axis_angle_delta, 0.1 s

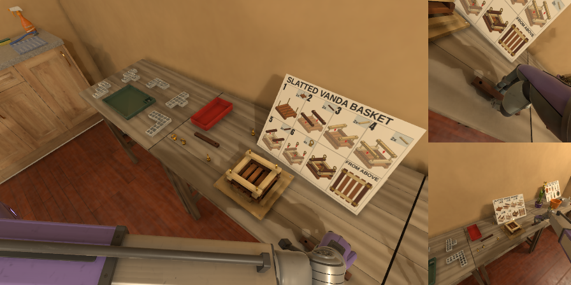R 523 -602 802, 0 0 -100, 97 -24 0, 15, tips 15 32 122, 24 62 123, 6 62 123, -8 30 72, -18 31 64. Base. Camera 262 -527 1485, 51 45 -73, 54 -83 -14

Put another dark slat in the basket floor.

position: -0.1 0.1 2.4; gripper: 0.0; thumb: 0.0 0.3 -0.1; index: 0.0 -0.1 0.0; middle: 0.0 -0.2 -0.1; ring: 0.0 0.0 0.0; little: 0.1 0.0 0.2
